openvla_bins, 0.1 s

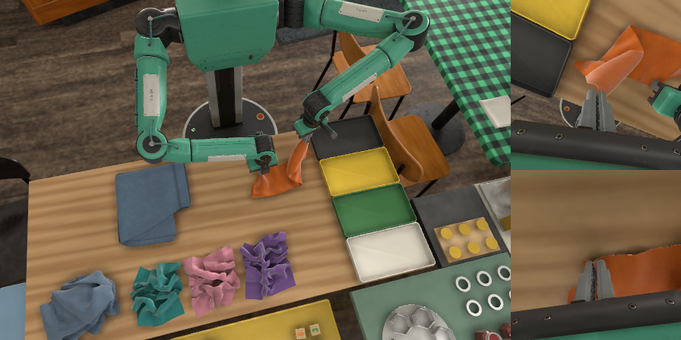R 22 8 1398, -4 41 91, 95 -27 16, 4. L 188 -118 1289, -4 41 91, -87 43 -23, 2. Base. Camera 1293, 3 -41 -91

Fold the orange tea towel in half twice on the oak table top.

127 125 122 128 128 128 9 128 128 128 128 128 128 5 128 128 128
